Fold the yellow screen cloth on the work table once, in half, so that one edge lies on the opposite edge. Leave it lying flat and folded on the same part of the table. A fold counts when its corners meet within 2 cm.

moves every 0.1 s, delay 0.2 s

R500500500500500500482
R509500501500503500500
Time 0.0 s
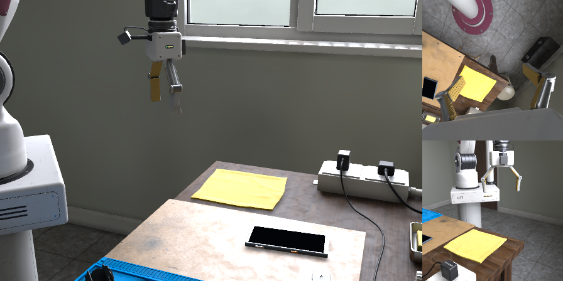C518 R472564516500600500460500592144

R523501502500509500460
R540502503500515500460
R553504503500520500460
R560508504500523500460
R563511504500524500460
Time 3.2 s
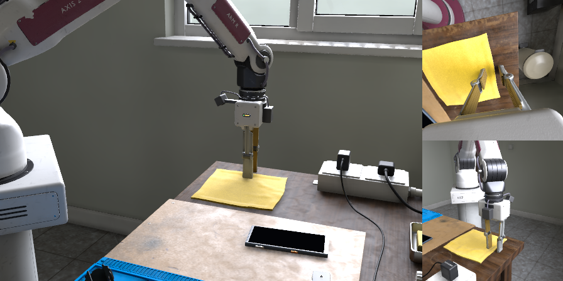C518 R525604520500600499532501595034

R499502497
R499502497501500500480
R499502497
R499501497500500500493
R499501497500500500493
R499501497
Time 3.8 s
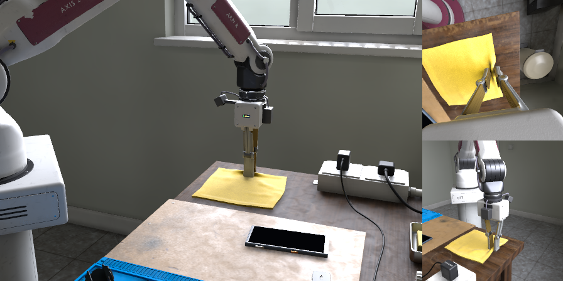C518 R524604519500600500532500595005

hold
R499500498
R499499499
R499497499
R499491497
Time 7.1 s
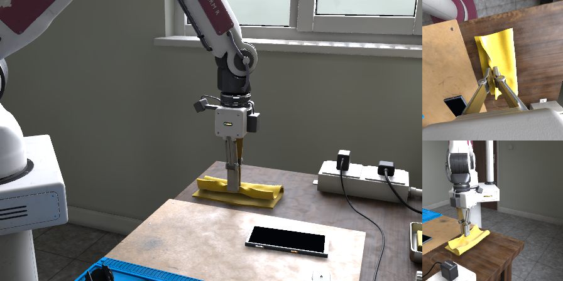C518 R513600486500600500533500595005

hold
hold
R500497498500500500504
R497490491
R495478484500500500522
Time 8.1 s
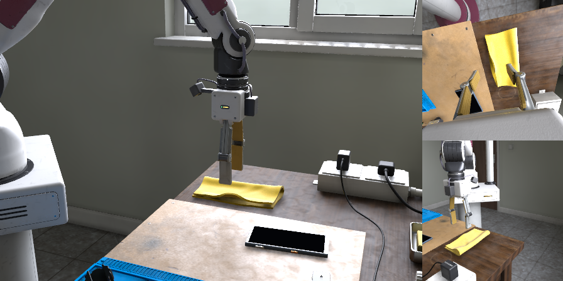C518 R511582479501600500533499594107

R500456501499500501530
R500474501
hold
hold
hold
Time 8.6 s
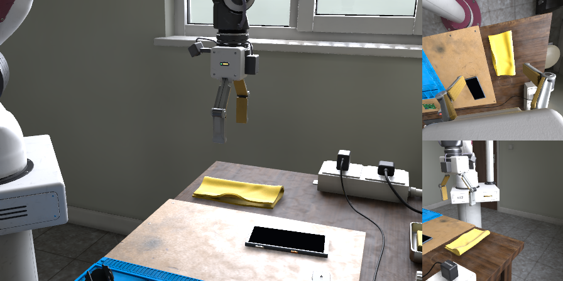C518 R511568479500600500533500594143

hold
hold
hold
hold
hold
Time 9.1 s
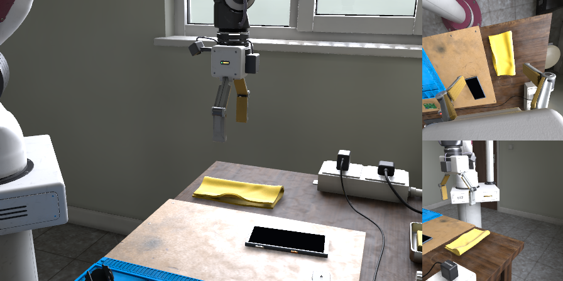C518 R511568479500600500533500594144

hold
hold
hold
hold
hold
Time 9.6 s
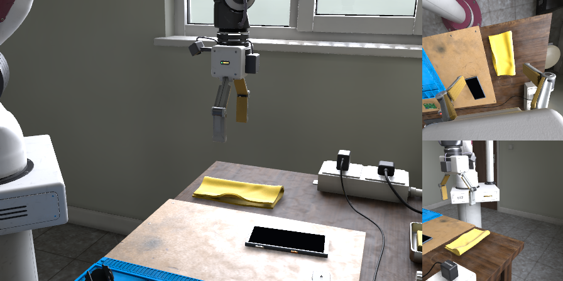C518 R511568479500600500533500594144

done
